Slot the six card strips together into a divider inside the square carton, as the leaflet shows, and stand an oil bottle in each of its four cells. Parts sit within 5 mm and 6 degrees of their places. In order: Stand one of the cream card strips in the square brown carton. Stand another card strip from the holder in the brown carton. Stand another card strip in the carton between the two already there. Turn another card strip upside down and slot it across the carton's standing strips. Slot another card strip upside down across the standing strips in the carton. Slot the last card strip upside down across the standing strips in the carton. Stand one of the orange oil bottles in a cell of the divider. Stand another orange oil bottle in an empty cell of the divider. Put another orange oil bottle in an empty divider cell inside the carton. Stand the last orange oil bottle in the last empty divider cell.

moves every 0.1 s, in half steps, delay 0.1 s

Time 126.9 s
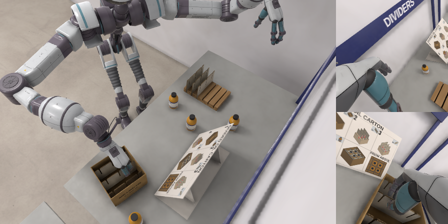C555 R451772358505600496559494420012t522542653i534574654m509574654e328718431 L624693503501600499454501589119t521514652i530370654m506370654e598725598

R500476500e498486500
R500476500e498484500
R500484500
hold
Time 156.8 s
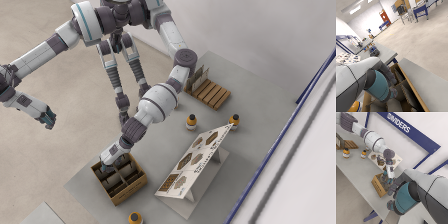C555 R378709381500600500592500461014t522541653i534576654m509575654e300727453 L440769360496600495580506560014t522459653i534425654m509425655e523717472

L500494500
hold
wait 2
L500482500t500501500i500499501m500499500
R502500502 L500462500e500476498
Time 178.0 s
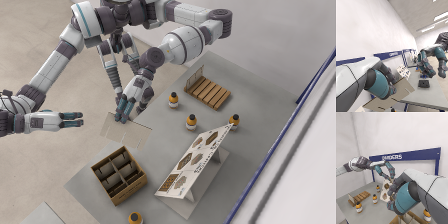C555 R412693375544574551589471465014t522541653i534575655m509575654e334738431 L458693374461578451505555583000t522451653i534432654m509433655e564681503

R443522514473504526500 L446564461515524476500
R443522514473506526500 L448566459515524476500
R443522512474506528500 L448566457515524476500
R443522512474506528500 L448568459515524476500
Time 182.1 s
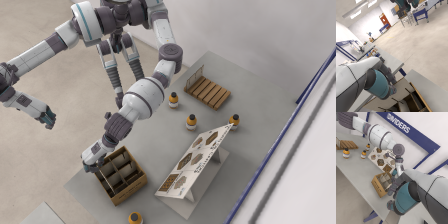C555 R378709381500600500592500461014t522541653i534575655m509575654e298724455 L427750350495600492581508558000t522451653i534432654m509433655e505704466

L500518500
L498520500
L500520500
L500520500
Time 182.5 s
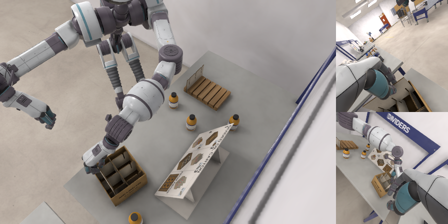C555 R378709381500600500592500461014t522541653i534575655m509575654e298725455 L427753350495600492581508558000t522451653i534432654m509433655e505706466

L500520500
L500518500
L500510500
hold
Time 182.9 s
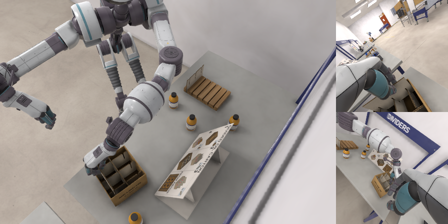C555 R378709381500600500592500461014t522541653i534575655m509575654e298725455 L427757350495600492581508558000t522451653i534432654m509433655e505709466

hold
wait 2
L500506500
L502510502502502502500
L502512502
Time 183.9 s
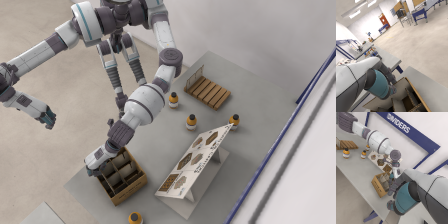C555 R378709381500600500592500461014t522541653i534575655m509575654e298725455 L428761351495600493582508557000t522451653i534432654m509433655e505711466

L500522500e500504500
L500522500
L500520500
L500516500
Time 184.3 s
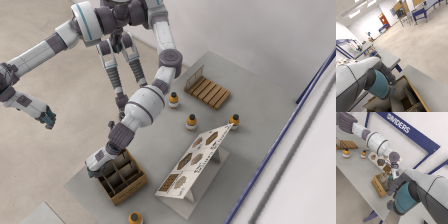C555 R378709381500600500592500461014t522541653i534575655m509575654e298724455 L428765351495600493582508557000t522451653i534432654m509433655e505713466

L500512500
L500508500
hold
hold
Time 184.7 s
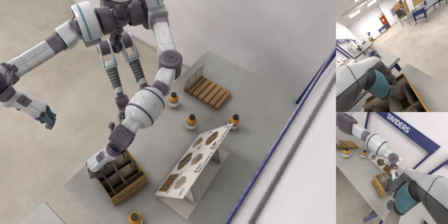C555 R378709381500600500592500461014t522541653i534575655m509575654e298724455 L427768351495600493582508557000t522451653i534432654m509433655e505714466

hold
Lt500508500i500501500m500501500
Lt502506499i500501500
Li500499500m500499500
Lt502508500i500499500m500499500
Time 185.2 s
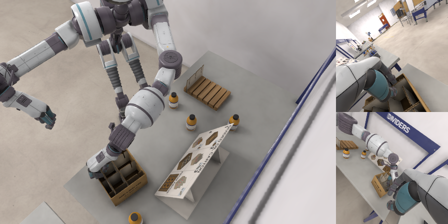C555 R378709381500600500592500461014t522541653i534575655m509575654e298724455 L427768351495600493582508557003t523456653i534432654m509433655e505714466

Lt499508501
Lt498505501
hold
Lt498499500
hold
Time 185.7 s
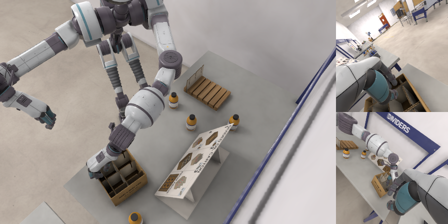C555 R378709381500600500592500461014t522541653i534575655m509575654e298724455 L428768351495600493582508557010t522463653i534431654m509433655e505714466

Lt499499500
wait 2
L500488500
L500474500
L500470500
L500474500
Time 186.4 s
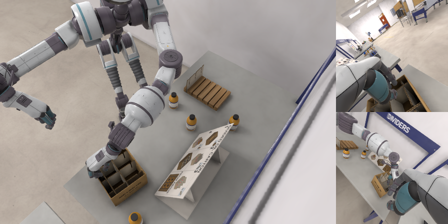C555 R378709381500600500592500461014t522541653i534575655m509575654e298724455 L428765351495600493582508557009t521462653i534431654m509433655e505713466

L500484500
hold
hold
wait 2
L500484500t500498500i500493500m500491500
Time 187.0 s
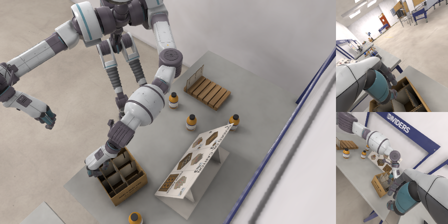C555 R378709381500600500592500461014t522541653i534575655m509575654e298724455 L428762351495600493582508557010t521462653i534431654m509433655e505711466

R504500501 L502464500
R519500509 L506442503498498502500e515464504
R539504521 L514432510499494504500
R565506533498502500500 L538426529495488509500
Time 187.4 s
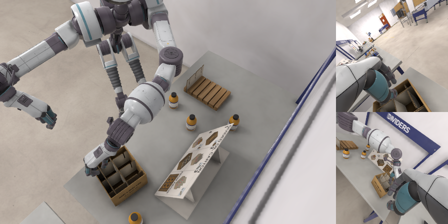C555 R380709381500600500592500461014t522541653i534575655m509575654e298725455 L428755351494600493581509558015t521460653i534425654m509424655e506708466

R585510545 L563432548494484515500e629466545
R596508549500504500500 L576430556493480519500
R598508551 L575432558493480521500
R596510551500504498500 L570434557493480521500e621472570
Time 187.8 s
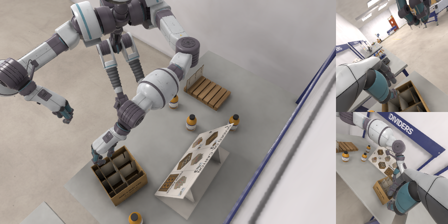C555 R396711390500600500591500459014t522541653i534575655m509575654e303728451 L438740359486598487573519566016t521460653i534424654m509424655e529699474

R594512550 L570434557493480521500e609468572
R594510550500502498500 L570434557493480521500e601466577
R596508551500502498500 L570430557493480521500
R596512551500504498500 L572436557495480519500
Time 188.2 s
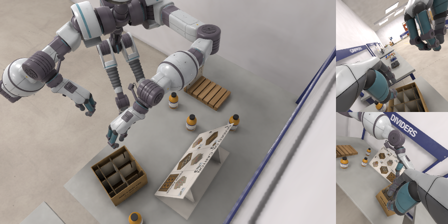C555 R417713400500600499590499457014t522541653i534575655m509575654e313732443 L453725371474594477558534574016t521460653i534424654m509424655e553692490

R596510549 L570434557495480519500e576468584
R596510549502502500500 L568436557493480519500e571468587
R596510551500502498500 L568434557493480519500e565472588
R596510551500504498500 L570434557493480519500
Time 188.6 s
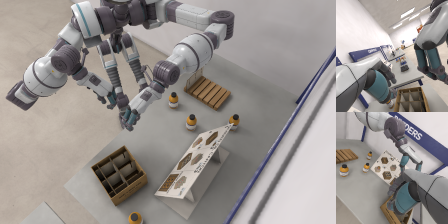C555 R437715411500600500589499455014t522541653i534575655m509575654e328735433 L467711383466588468541545580016t521460653i534424654m509424655e570685508

R596510551 L568434557493480519500
R596510549500502498500 L568434555493480519500
R596510549500502498500 L568436555493480519500e546504583
R594512552500504498500 L568436555493480519500e541508581
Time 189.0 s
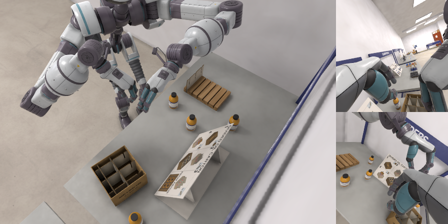C555 R458717422501600499588499453014t522541653i534575655m509575654e347737425 L482696395459580457521554581016t521460653i534424654m509424655e582683527

R592512556e583482474 L566434557493480519500e539510577
R591514560500502500500e574470478 L566436557493480519500e531514580
R587514561500504498500e580478483 L566434557493480519500
R585516563e593494489 L566434556493480519500
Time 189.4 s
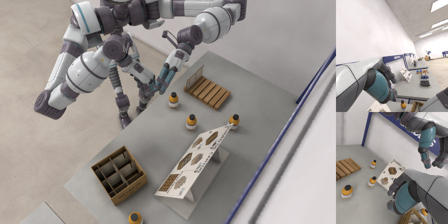C555 R478720433501600499587499451014t522541653i534575655m509575654e366733419 L496682407455571446500561579016t521460653i534424654m509424655e591685544

R584520567500504498500e594496491 L566436556492480517500
R582522569500504498500e580470491 L566436556492478517500
R578522570500504498500e578468495 L566434557493478519500
R575524573500504498500e589486502 L564434558493480519500
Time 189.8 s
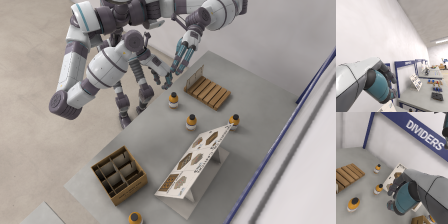C555 R497724447501600499585498448014t522541653i534575655m509575654e385730417 L511667418455562435480564574016t521460653i534424654m509424655e596688560

R573526577500504498500e585478502 L566434556493480519500
R571528579500504498500e579464503 L568436555493480519500
R567528580500504498500e586476510 L564436556492480517500
R562530582500504498500e591490518 L562438554492480517500
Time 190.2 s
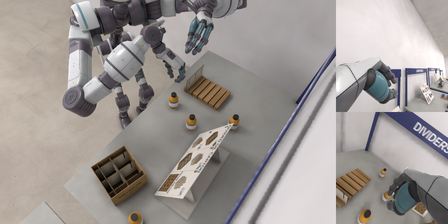C555 R513730463502600498584497445014t522541653i534575655m509575654e403724417 L526652430457551425459563566016t521460653i534424654m509424655e598689575

R560532585500504498500e585468519 L557442549492480517500
R558532587500504498500e579442517 L546456538494484513500
R556534587500504498500e575418520 L530470526497490508500
R554536587500504498500e583426531 L516484512499494504500
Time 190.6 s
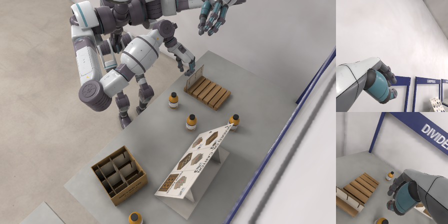C555 R526737481502600498582497442014t522541653i534575655m509575654e422716421 L538640440462542417444561556016t521460653i534424654m509424655e598689585

R554534585500504498500e588464536
R554534587502504498500e595500545
R556534585502504498500e592486550
R552538584500504498500e582438553 L500500500
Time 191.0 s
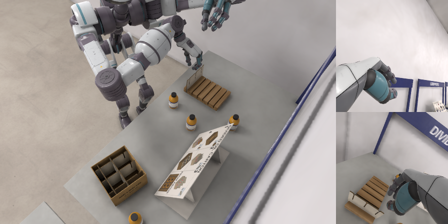C555 R538745500503600497579496439014t522541653i534575655m509575654e442707429 L540638442464541416441560555016t521460653i534424654m509424655e598689586

R547544578500504498500e574436554
R534550558e556480543
R521556535e536518525
R510552513
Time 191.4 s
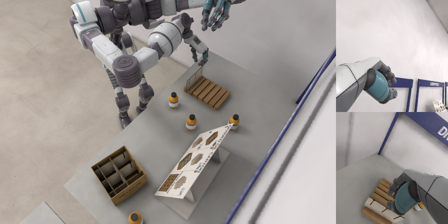C555 R549754515503600496578495437014t522541653i534575655m509575654e458698440 L540638443464541416441560554016t521460653i534424654m509424655e598689586

R503542504e506542503
R498524502e502538500
R500508502500500500500
hold
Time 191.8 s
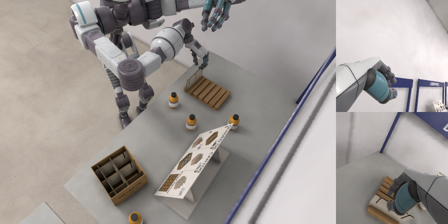C555 R550763517504600497578495437014t522541653i534575655m509575654e461706441 L540638442464541416441560554016t521460653i534424654m509424655e598689586

R500498500
hold
hold
hold
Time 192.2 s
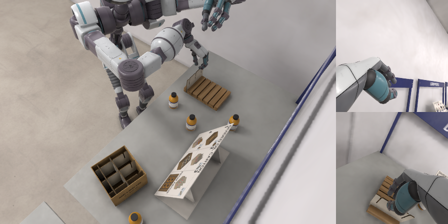C555 R550763517504600497578495437014t522541653i534575655m509575654e461706441 L540638442464541416441560554016t521460653i534424654m509424655e598689586

hold
R503514495
R507530493
R505536493
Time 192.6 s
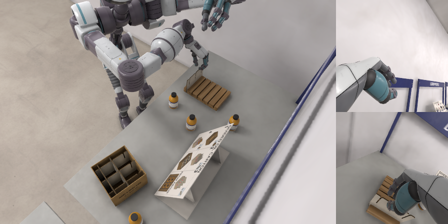C555 R550765517503600497578495437014t522541653i534575655m509575654e461707441 L540638442464541416441560554016t521460653i534424654m509424655e598689586

R502532498
R500528500
R500524500e500532502
R500516500e498530500
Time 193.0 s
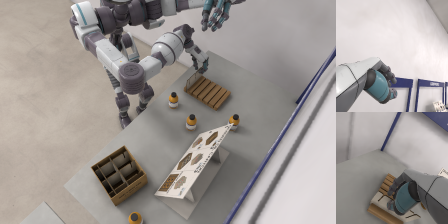C555 R551772516504600497578495437014t522541653i534575655m509575654e460711441 L540638442464541416441560554016t521460653i534424654m509424655e598689586

Re498512498
hold
hold
R500500500t500502500i500498500m500499500
Rt500505500i500495500m500495500
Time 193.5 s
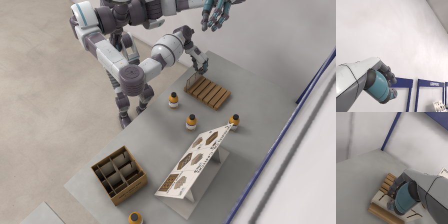C555 R551773516504600497578495437014t522541653i534575655m509575654e460715441 L540638442464541416441560554016t521460653i534424654m509424655e598689586

Ri500495500
Rt500504500i500495500m500495500
Rt500504500i500494500m500495500
Rt500504500i500494500m500495500
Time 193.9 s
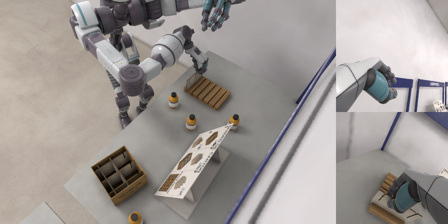C555 R551773516504600497578495437004t522546653i534570655m509570654e460715441 L540638442464541416441560554016t521460653i534424654m509424655e598689586

Rt499500500i500497500m500498500
Rt500506498i499498499m500499499
Rt501513495i498496497m500497497
Rt502517494i498493497m499494497
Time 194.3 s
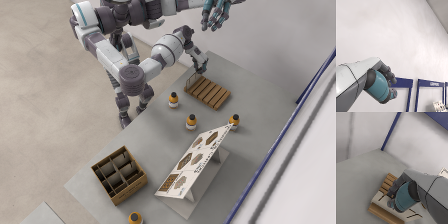C555 R551773516504600497578495437001t522546653i534567655m509568655e460715441 L540638442464541416441560554016t521460653i534424654m509424655e598689586

Ri498493497m499494497
Ri498491497m499492497
hold
hold
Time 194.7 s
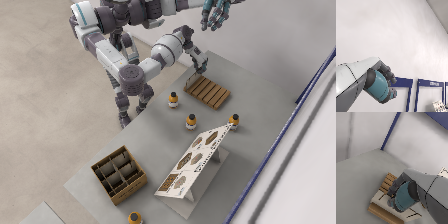C555 R551773516504600497578495437000t522548653i533567655m508567654e460715441 L540638442464541416441560554016t521460653i534424654m509424655e598689586

Rt503515495
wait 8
R500482500
R498460500
R498442500
R500428500e500460500
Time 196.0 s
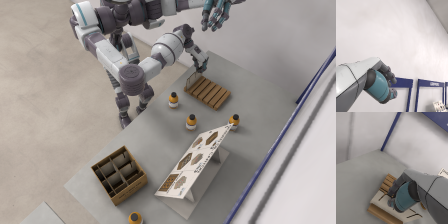C555 R551770516504600497578495437000t522548653i533567655m509567654e460713441 L540638442464541416441560554016t521460653i534424654m509424655e598689586

R500410500e501420504
R497398496500500500500e488370502
R489402481505498495500e460384485 Le500500502
R478410459511496488500e430454457
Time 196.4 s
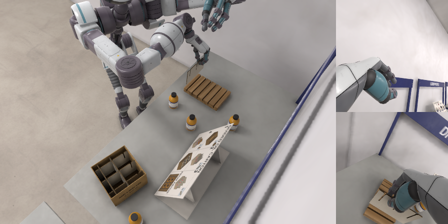C555 R551751516504600497578495437000t522548653i533567655m509567654e459696441 L540638442464541416441560554016t521460653i534424654m509424655e598689586

R462430430517494479500
R453446408522492473500
R448454400524490470500e337560415
R448454402524490470500e331562430
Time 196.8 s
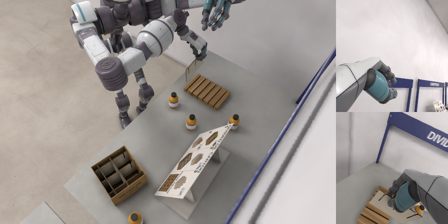C555 R544735504518598508579491440000t522548653i533567655m509567654e438694428 L540638442464541416441560554016t521460653i534424654m509424655e598689586

R448452404524490470500
R448454404524490470500
R450456402524490470500
R450458402524488470500e345568491
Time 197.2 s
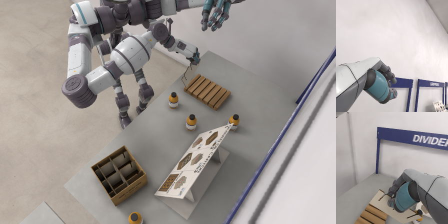C555 R534724485537589526581483444000t522548653i533567655m509567654e402708416 L540638442464541416441560554016t521460653i534424654m509424655e598689587

R450458402524488468500e355558504
R450458404524490468500e366554512
R452458404524490470500e381548518
R452460404526488470500
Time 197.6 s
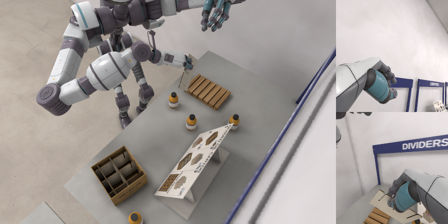C555 R524713465552573543581474447000t522548653i533567655m509567654e372720417 L540638442464541416441560554016t521460653i534424654m509424655e598689586

R452458404526490470500
R454460401526490470500
R454460403524490470500
R456460403526490468500 L498500498
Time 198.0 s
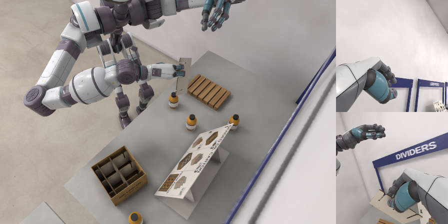C555 R514703446562552559578466448000t522548653i533567655m509567654e354730421 L540638442464541416441560554016t521460653i534424654m509424655e598689586

R456458403526490468500 L486502488
R456460403526488470500 L470506474
R456462403526488470500 L450510456
R456464403526490468500 L434512444
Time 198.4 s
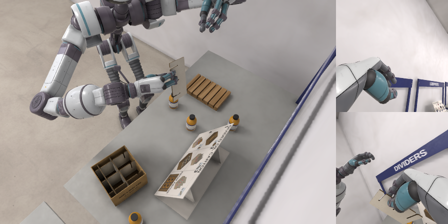C555 R504691426566527570574458447000t522548653i533567655m509567654e353748426 L537639440464541416441560554016t521460653i534424654m509424655e598688582

R455462405526490468500 L425514438e489484409
R457462407524488468500 L423512436e485482405
R459460409524488468500 L421510436e481482404
R459460409526488470500e586546512 L423514436e474486401
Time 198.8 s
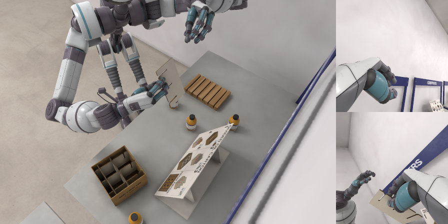C555 R494681407563499577567451445000t522548653i533567655m509567654e364763430 L521641427464541416441560555016t521460653i534424654m509424655e596685564

R459462407526488470500e605546514 L423514436e470488401
R461462406524490470500e617536516 L423512438e467488404
R464464412524490470500e609518511 L425514440e463490410
R465464420522490473500e602504508 L432512447e465490420
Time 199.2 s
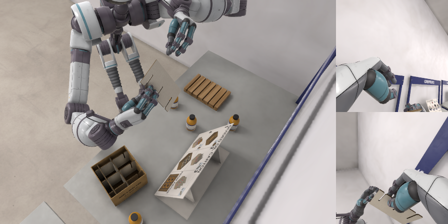C555 R484671387554473580560447441000t522548653i533567655m509567654e385770432 L505644413464541416441560555016t521460653i534424654m509424655e590682543

R473472437519490477500e579498505 L446510459e469494440
R484480458514494484500e559496504 L466504472
R495492478e535500505 L482502488
R501498496504498497500e517502504
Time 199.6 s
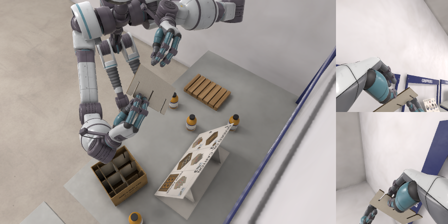C555 R477663373543455578555445437000t522548653i533567655m509567654e401770432 L493646404464541416441560555016t521460653i534424654m509424655e583680529

Re505502503
hold
R500500500
hold
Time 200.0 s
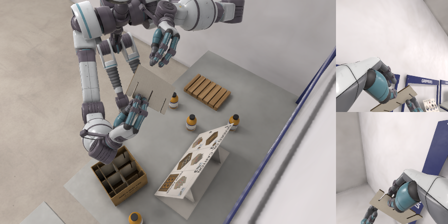C555 R477663373542453578555445437000t522548653i533567655m509567654e403770433 L492646404464541416441560554016t521460653i534424654m509424655e583680528

hold
hold
L491512491498498502500
L483524482497494505500
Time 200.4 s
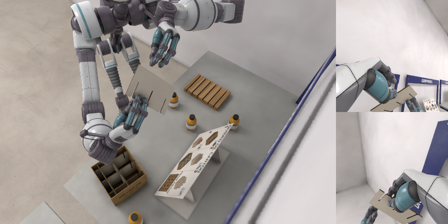C555 R477663373542453578555445437000t522548653i533567655m509567654e403770433 L492646403464541416441560554016t521460653i534424654m509424655e583680528

L482526474
L484520474498498502500
L487514476
L489510481
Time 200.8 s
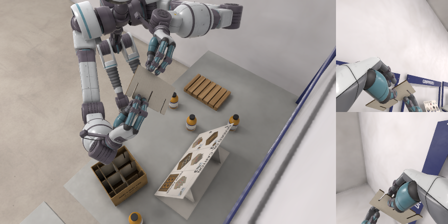C555 R477663372542453578555445437000t522548653i533567655m509567654e403770433 L489651398465539415438559552016t521460653i534424654m509424655e580684522

L494506489
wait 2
L500500500
Lt500498500i500501500m500503499
Lt500495500i500504500m500506499
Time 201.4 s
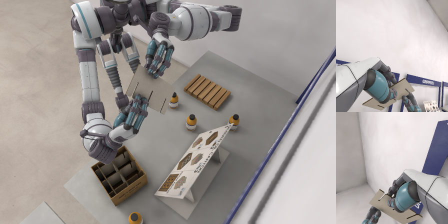C555 R477663373542453578555445437000t522548653i533567655m509567654e403770433 L488652396465538414438559552016t521460653i534424654m509424655e579685519

Lm500506500
Lt500495500i500504500m500505500
Lt500496500i500505500m500505500
Lt500496500m500505500
